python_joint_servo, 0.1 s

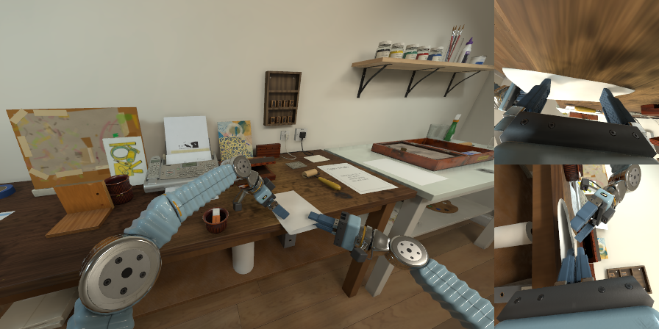R joints -59 -69 -57 128 -15 30 34, 405 -356 16, 80 60 -2, 0 4 100, 6. L joints -33 49 22 56 -1 61 -45, 497 -273 19, 0 -67 -74, 100 0 0, 94. Torso joints 251. Camera 60 -29 390, 88 -26 -40, -29 -96 0
right.servo_j([-1.027, -1.205, -0.986, 2.233, -0.261, 0.522, 0.589])
right.gripper.move(0.006)
left.servo_j([-0.573, 0.858, 0.387, 0.971, -0.019, 1.065, -0.777])
left.gripper.move(0.094)
torso.move(0.251)

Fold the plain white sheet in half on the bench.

right.servo_j([-1.023, -1.203, -0.985, 2.235, -0.260, 0.517, 0.593])
right.gripper.move(0.021)
left.servo_j([-0.573, 0.861, 0.384, 0.970, -0.023, 1.068, -0.779])
